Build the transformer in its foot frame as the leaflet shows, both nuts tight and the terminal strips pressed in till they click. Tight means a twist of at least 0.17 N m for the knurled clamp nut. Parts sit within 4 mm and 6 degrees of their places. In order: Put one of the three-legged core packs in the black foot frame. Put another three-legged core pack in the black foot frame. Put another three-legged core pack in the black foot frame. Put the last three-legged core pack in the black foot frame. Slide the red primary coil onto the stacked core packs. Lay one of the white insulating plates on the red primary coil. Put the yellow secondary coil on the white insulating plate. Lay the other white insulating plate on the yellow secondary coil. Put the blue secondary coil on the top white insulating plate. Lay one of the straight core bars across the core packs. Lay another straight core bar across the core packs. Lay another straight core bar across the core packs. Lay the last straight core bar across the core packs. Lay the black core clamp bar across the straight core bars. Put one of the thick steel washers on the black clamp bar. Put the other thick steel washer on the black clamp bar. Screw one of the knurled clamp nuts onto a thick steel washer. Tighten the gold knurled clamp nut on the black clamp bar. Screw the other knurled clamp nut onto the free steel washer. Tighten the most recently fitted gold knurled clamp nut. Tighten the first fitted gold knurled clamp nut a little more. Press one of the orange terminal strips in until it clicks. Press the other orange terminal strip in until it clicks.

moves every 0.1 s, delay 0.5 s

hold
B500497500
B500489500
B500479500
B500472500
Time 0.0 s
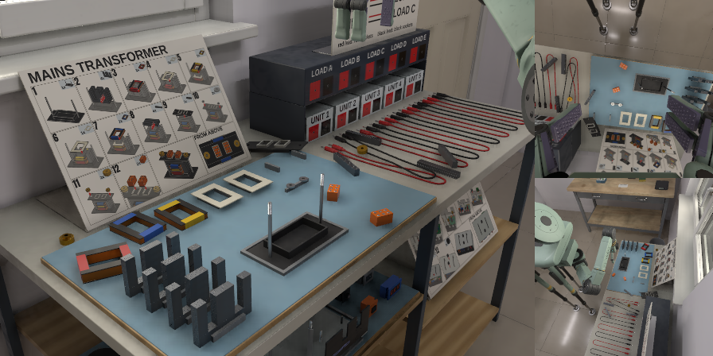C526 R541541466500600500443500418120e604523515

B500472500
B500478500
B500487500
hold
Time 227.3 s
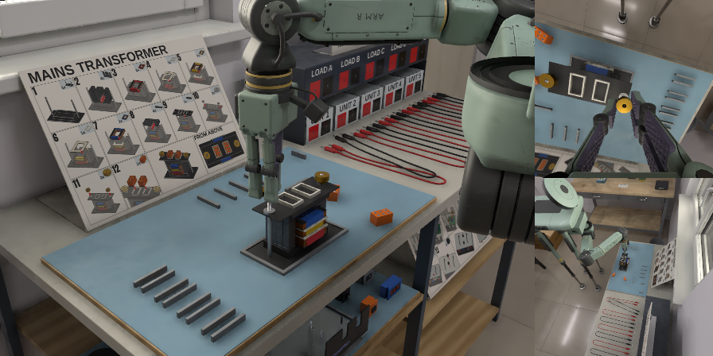C526 R502589431500600500454500411022e590535448

R500506501
R500504501
R500503501
R501503500
R501503500
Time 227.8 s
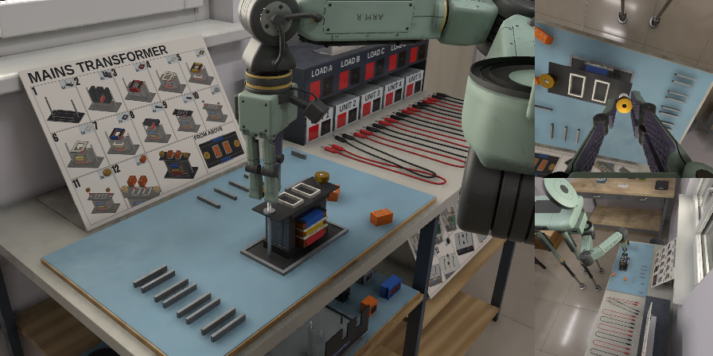C526 R502590432500600500453500412022e590535448

R500503500
R500504500
R500505499
R501505499
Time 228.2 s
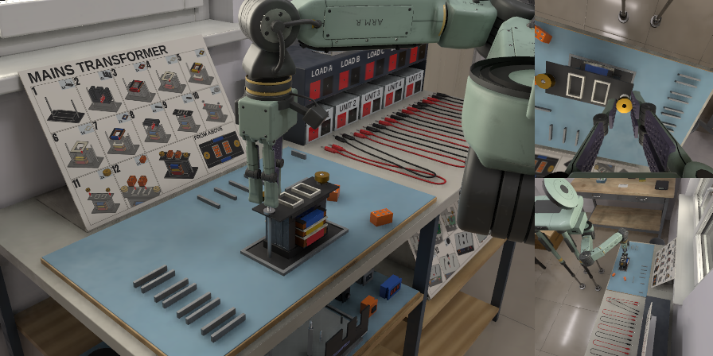C526 R501592432500600500453500411022e590536448

R501503500
R501502500
hold
R500500500
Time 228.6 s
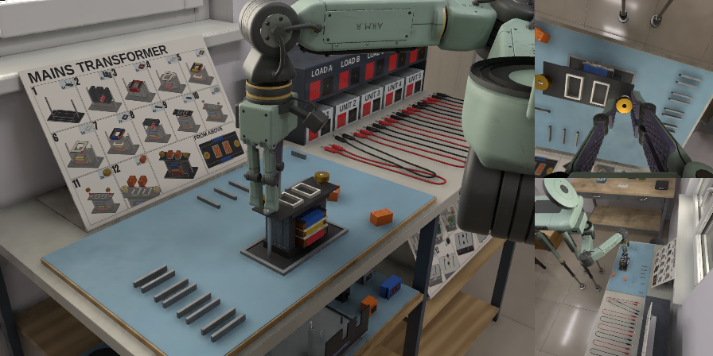C526 R502593432500600500453500411022e590536448

hold
hold
hold
hold
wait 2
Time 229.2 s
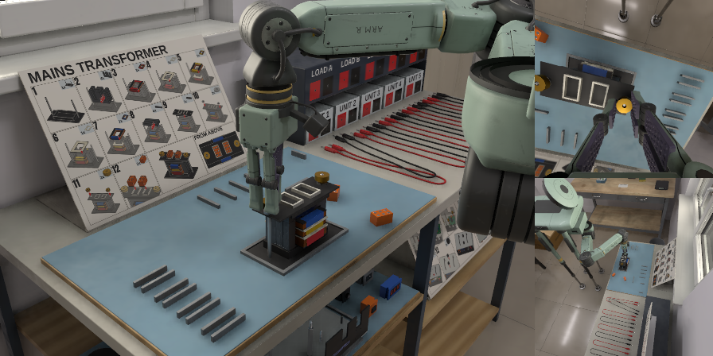C526 R502594432500600501453500411022e591537448

R501501500499503500500
R500500500499522500500
R500500500499543500500
R500500500500553500500
R500500500500555500500
R499500500500555500500
R499500500500555500500e499490497
R499500500500554500500e499496499
R499500501500555500500e499496499
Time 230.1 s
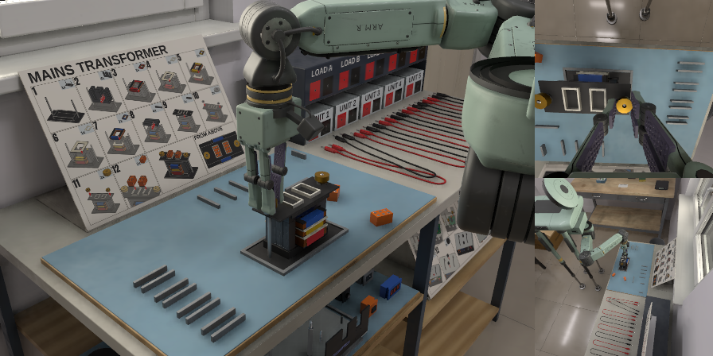C526 R502594432500600500428500431022e591534447

R499500501500554500500e499502501
R499500501500556500500
R498500501500556500500e498503501
R499500501500556500500e498501500
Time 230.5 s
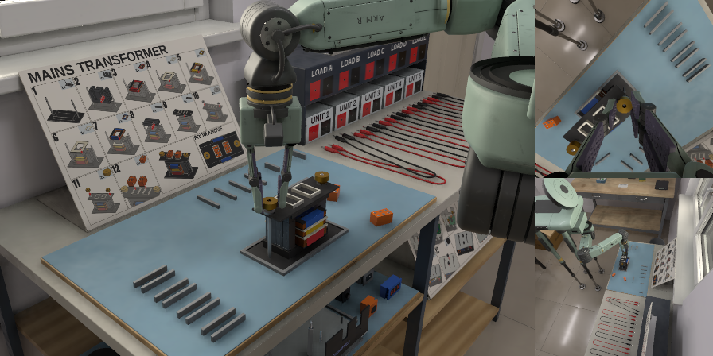C526 R502594432500600500400500505022e591528445

R499500501500555500500e499503501
R499500501500554500500e499503501
R499500501500554500500e499500500
R499501501500555500500e499503501
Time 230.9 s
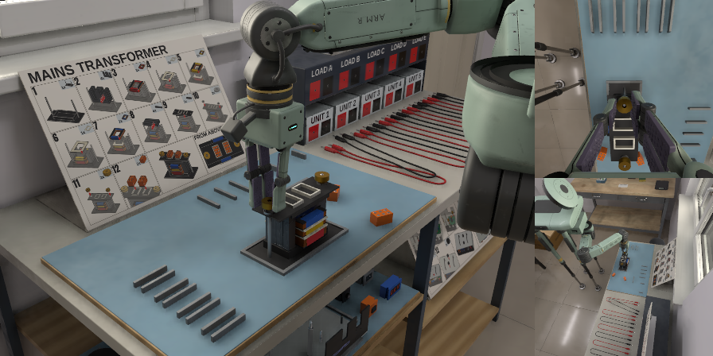C526 R502594432500600499434501575022e591527445

R499501501500555500500e499497499
R500500501500556500500e499498499
R500501501500556499500e499501501
R500501501500555499500e499501501
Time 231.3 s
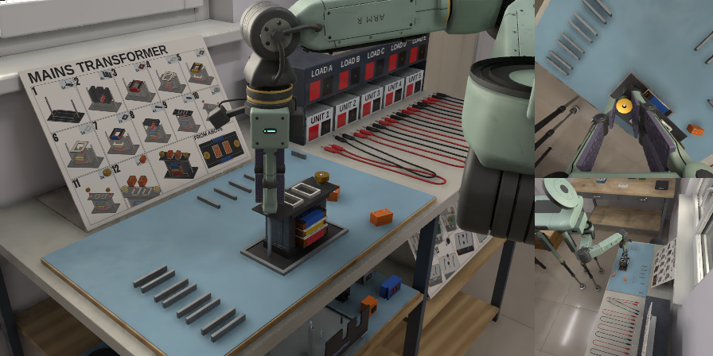C526 R502594431500600499510501599022e591528445

R501501501500555499500e500503501
R501501501501555499500e500497499
R501501501501555499500e499502501
R501501501500555499500e499499500
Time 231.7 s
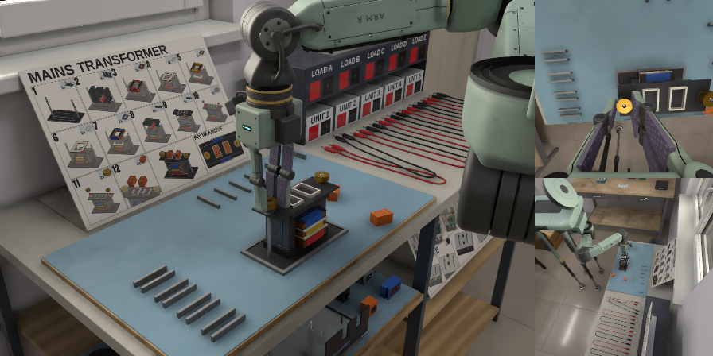C526 R502594431500600499580501560022e591527445

R501500501500554499500
R501500500500551499500e499484494
R501500500500533499500
hold
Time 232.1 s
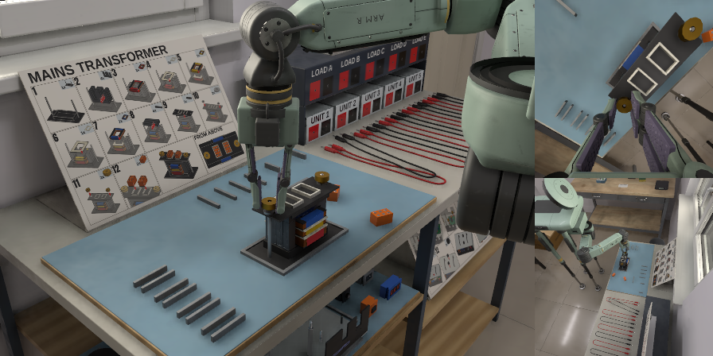C526 R501594431500600499599500483022e591527445

hold
hold
R501500500500500499515
R501499500500496499509
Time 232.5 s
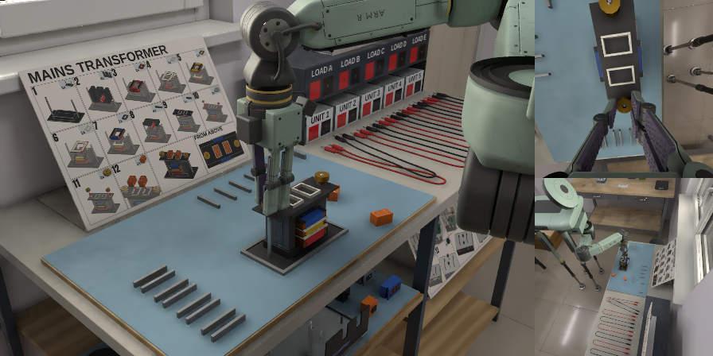C526 R501595432500600500557500418022e591523444

R500499500500477500500
R499500500500457500500
R499501500500447500500
R499500500500444500500
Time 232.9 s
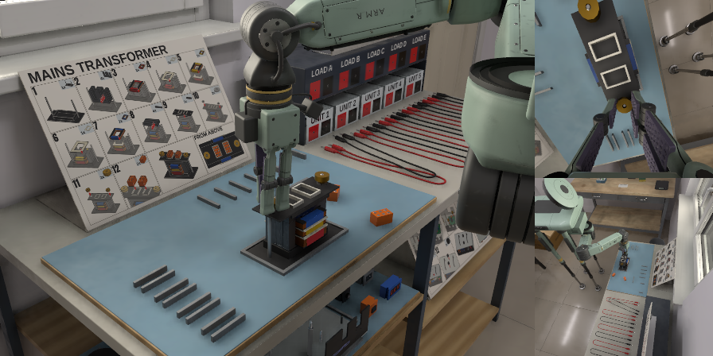C526 R501595432500600500548500412022e591522443

R500500500500444500500e499521507
R500500500500444500500
R500500500500444500500
R500500500500444500500
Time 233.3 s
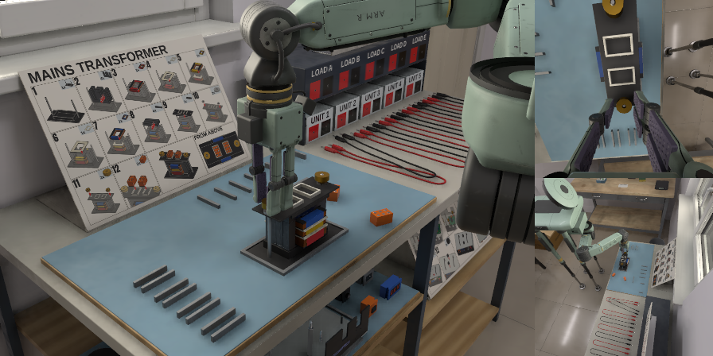C526 R502594432500600500573500432031e591525445

R500500499500444500500e497519505
R500500500500445500500
R500500500500445500500
R500500500500444500500
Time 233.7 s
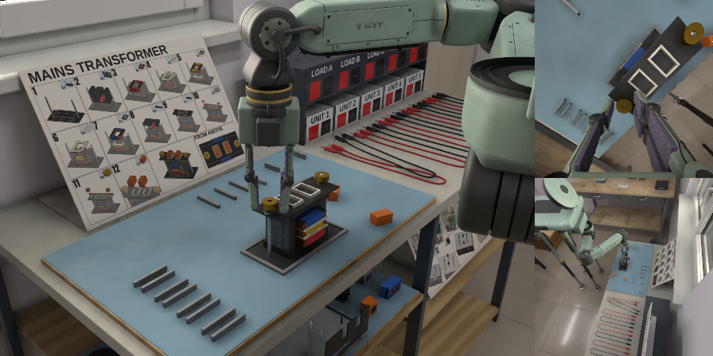C526 R502594432500600500600500508031e591534448

R500500501500444500500
R500500501500445500500e499500500
R500501500500444500500
R500500499500444500500
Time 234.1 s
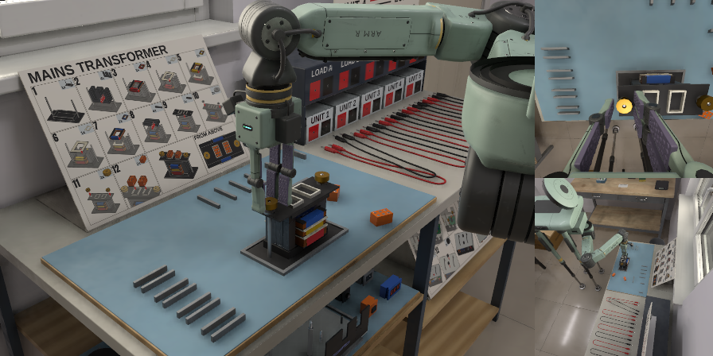C526 R502594432500600500562500579032e590542449

R500500499500444500500e500499500
R501501500500444500500e502491498
R501500500500445500500
R500500500500444500500e499505501
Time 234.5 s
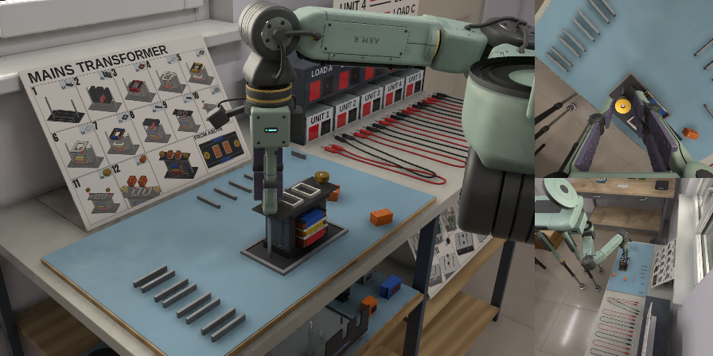C526 R502594432500600500484500599032e589546450

R499500501500445500500e499494499
R500500500500443500500
R500499500500443500500
R499500500500443500500e500497500
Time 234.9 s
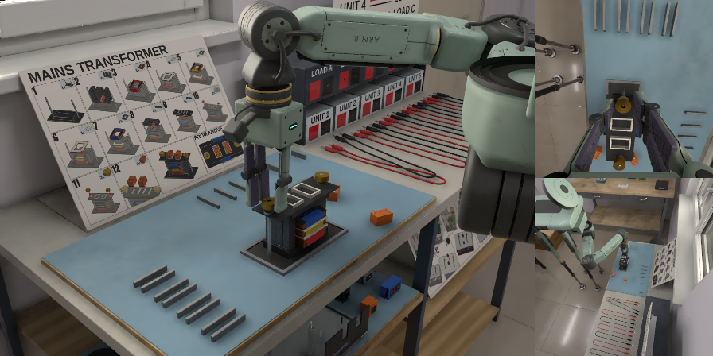C526 R502594432500600500416500555032e589546450

R500500500500445500500e501493499
R501500500500445500500
R500500500500445500500
R499500500500448500500
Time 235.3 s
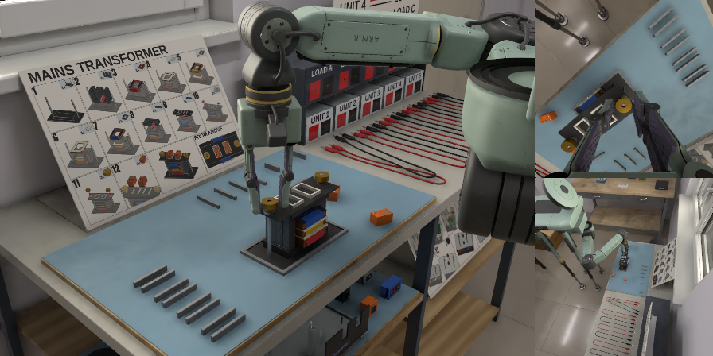C526 R502594432500600500403500476032e589546450

R500500500500468500500
hold
R500500500500498500500
R500500500500500500484
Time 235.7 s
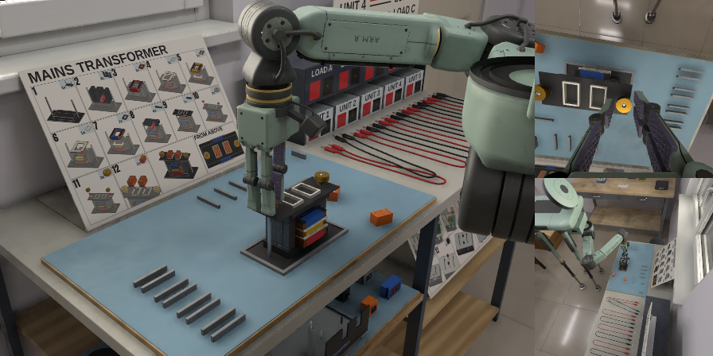C526 R502594432500600500452500412032e589547451

hold
hold
hold
hold
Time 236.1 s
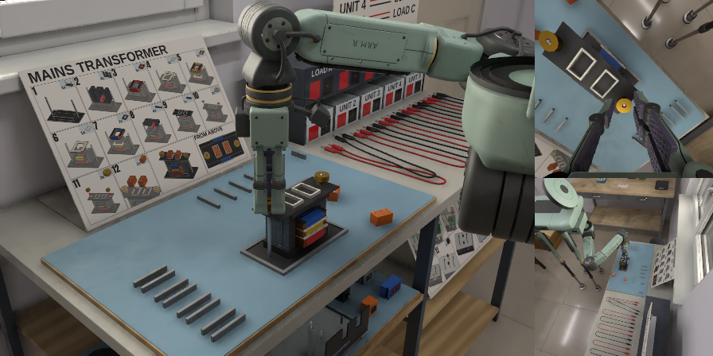C526 R502594432500600500500500400032e588551451

hold
R500500500500500500492
hold
R500500500500504500500
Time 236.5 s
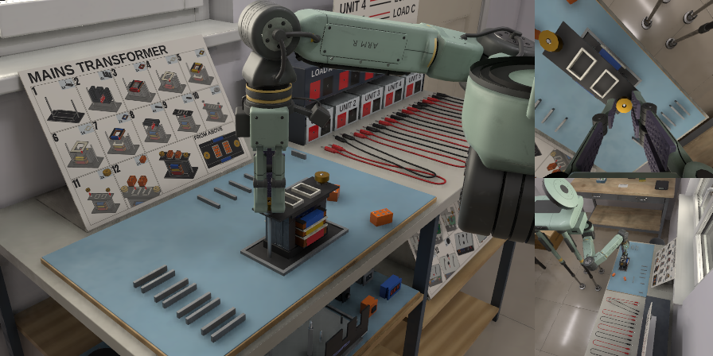C526 R502594432500600500500500400023e588551451

R500500500500523500500
R500500500500544500500
R500500500500553500500
R500501500500556500500
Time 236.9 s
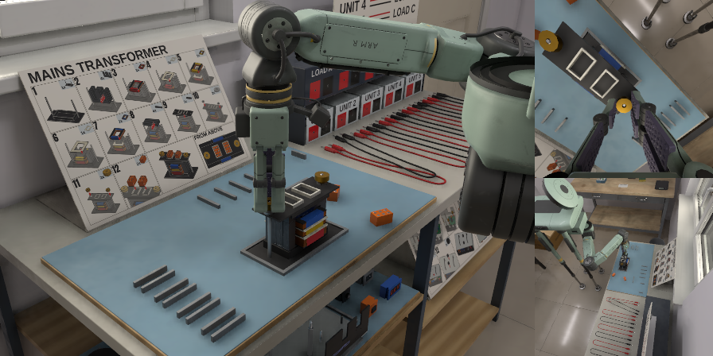C526 R502594432500600500500500400022e588551451

R500501500500556500500
R500501499500556500500
R500501499500557500500
R500501499500557500500
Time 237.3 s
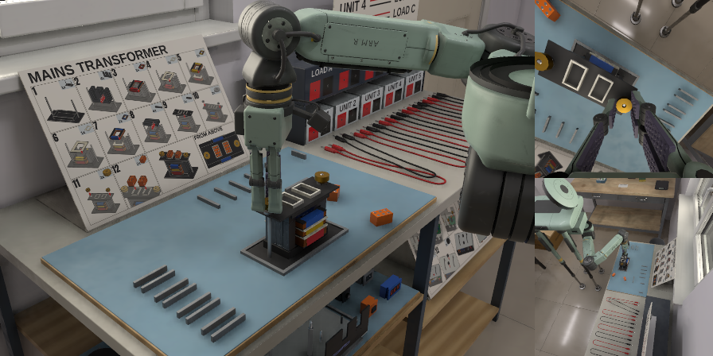C526 R502594432500600500467500406022e589549451

R500501500500556500500e501478494
R500501500500555500500
R500501500500557500500
R499501500500556500500
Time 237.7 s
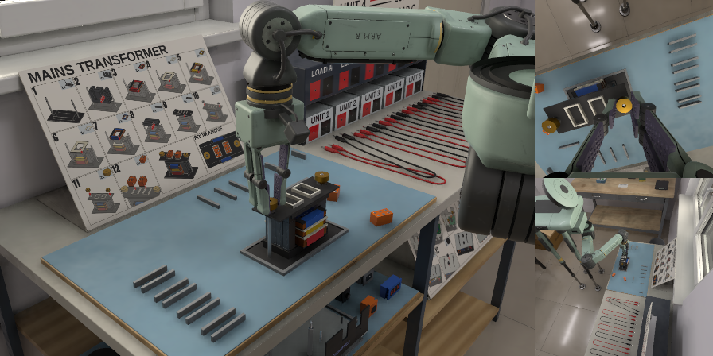C526 R502594432500600500408500460022e590542450

R499500499500556500500
R499500500500556500500e499496499
R499500500500556500500e499501501
R499500500500557500500e499502501
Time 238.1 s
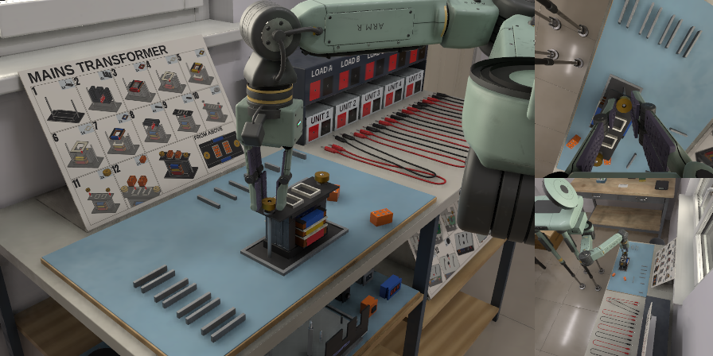C526 R502594432500600500409500542022e591533447

R499500500500556500500e499499500
R500500501500556500500e500498499
R500500501500557500500e500502501
R500500501500556500500
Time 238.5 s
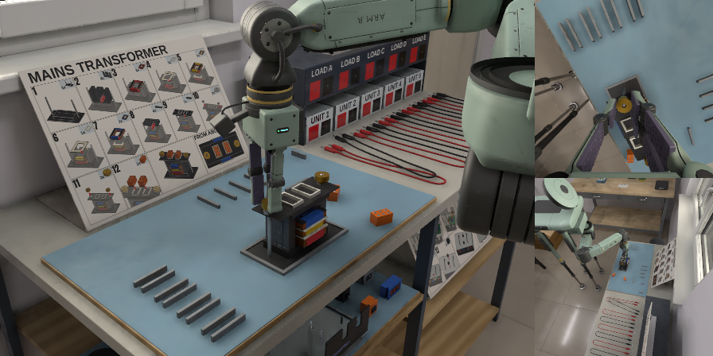C526 R502594432500600500469500595022e591527445

R500500501500556500500e500503501
R500500501500556500500e500501500
R500500501500556500500e500503501
R501500501501556500500e500501500
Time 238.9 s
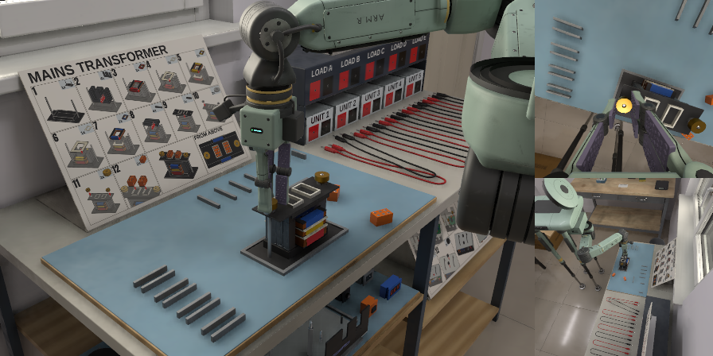C526 R502594431500600500541500591022e591527445

R500500501501556500500
R500500501500557500500e499494498
R500500501500556500500e500500500
R500500501500552500500
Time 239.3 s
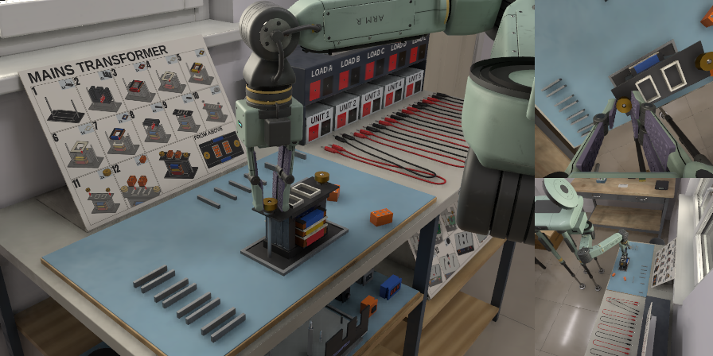C526 R502594431500600500598500521022e591527445

R501500501500534500500
hold
hold
hold
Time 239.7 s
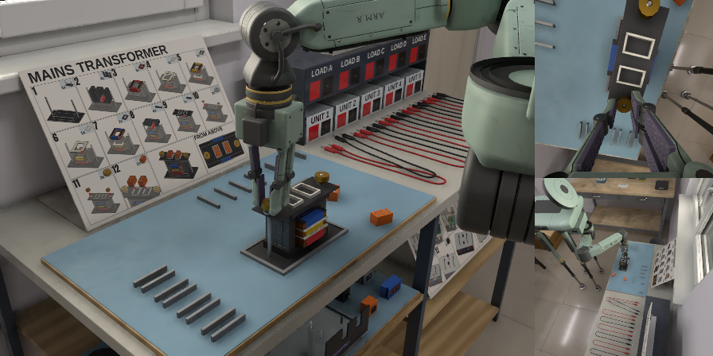C526 R502594431500600500581500441022e591526445

R500500501500500499514
R500500500500500499509
hold
hold
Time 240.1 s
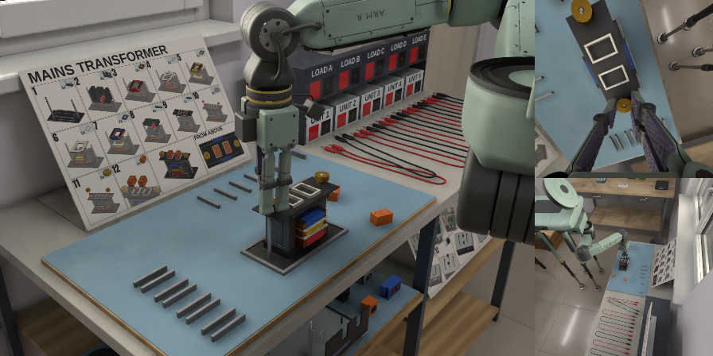C526 R502595432500600500542500409022e591524444

R500500500500487500500
R500500500500465500500e502516506
R500500500500450500500
R500500500500444500500
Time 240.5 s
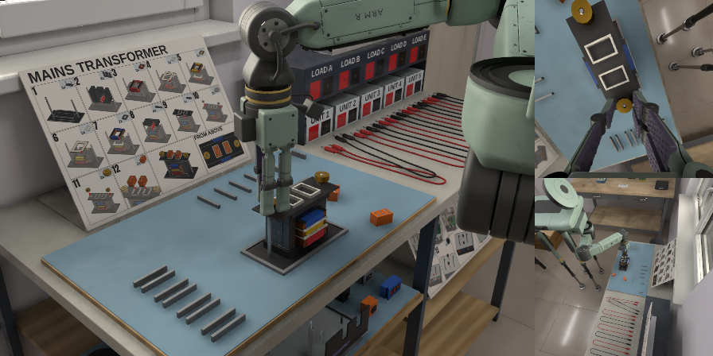C526 R502595432501600500542500409031e590523444

R500500500500443500500
R500500499500444500500
R500499500500443500500e499521506
R501499500500443500500
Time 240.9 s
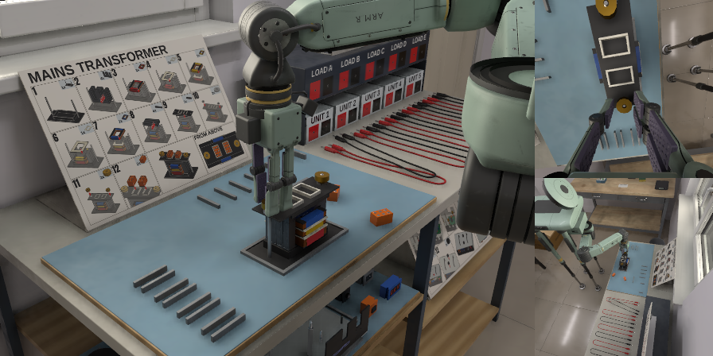C526 R502594432500600500569500428031e590526445

R501500499500444500500
R500500499500444500500
R500500500500443499500
R499501500500444499500
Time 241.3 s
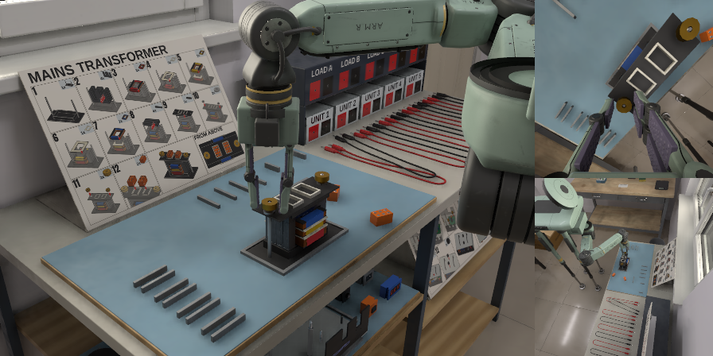C526 R502594432500600500600500503031e590534448

R499501500500445500500e497509502
R500501501500444500500e501500500
R501500500500444500500
R500500500500443500500
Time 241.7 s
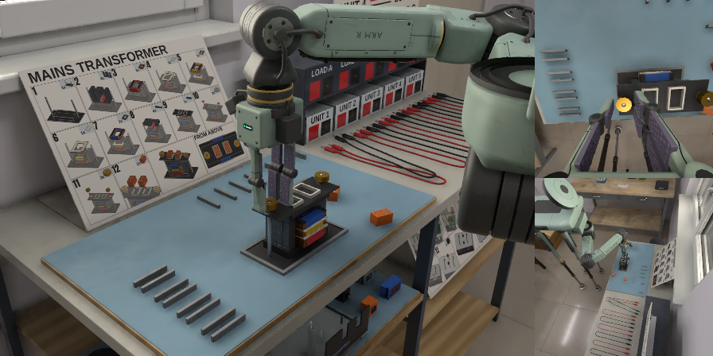C526 R502594431500600500564500577031e590542449

R499501500499444500500e500495499
R499501500500443500500
R500500500500444500500
R500500500500444500500e501500500
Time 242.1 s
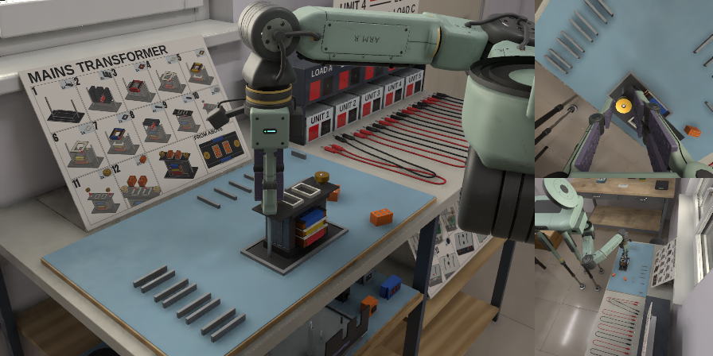C526 R502594432500600500498500600031e589546450

R500501500500443500500e502494499
R501500500500445500500
R500500500500443500500e499502500
R499500500500444500500e499494499
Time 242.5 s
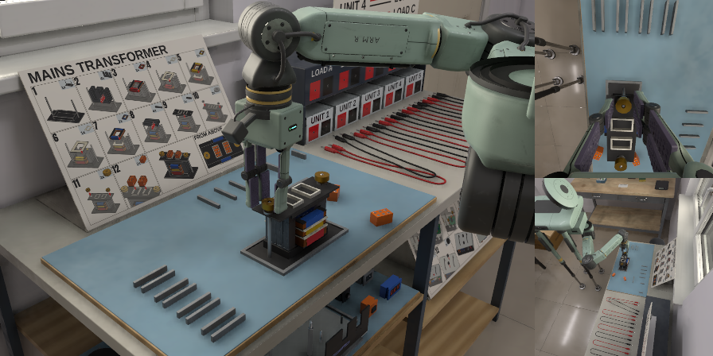C526 R502594431500600500418500557031e589546450

R500499499500443500500
R500499500500443500500
R500500500500444500500
R500500500500443500500
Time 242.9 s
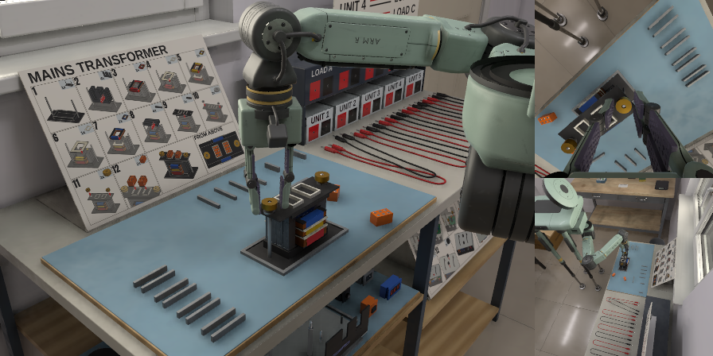C526 R502595432500600500403500477031e589547450

R500500500500456500500
R500500500501479500500
R500500500
hold
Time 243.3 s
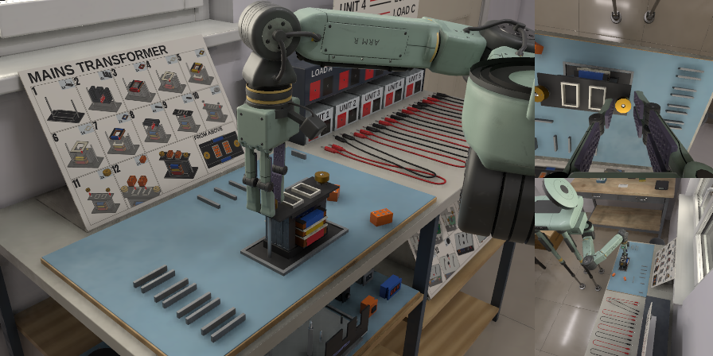C526 R501594431500600500452500412031e589548451

R500500500500500500484
hold
hold
hold
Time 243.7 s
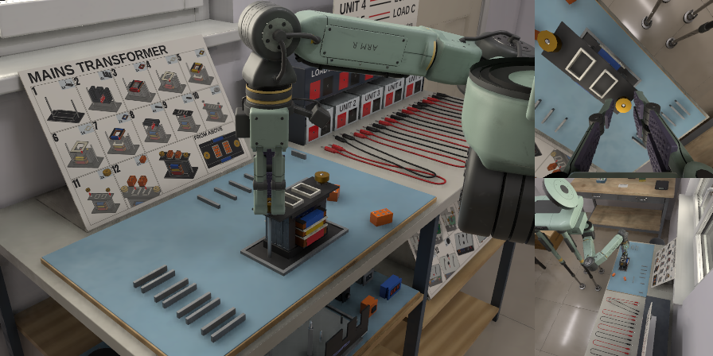C526 R502594431500600500500500400031e588552451

hold
hold
R500500499499500500491
hold
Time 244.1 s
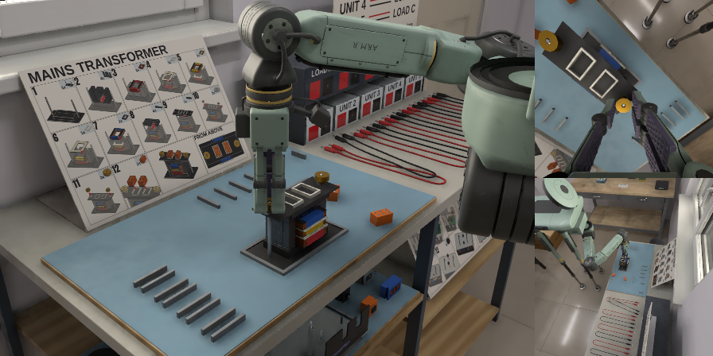C526 R502594432500600501500501400024e588552451

R500500499500512500500e500492499
R499500499500534500500e504471496
R499500499500551500500
R499500499500556500500e503474495
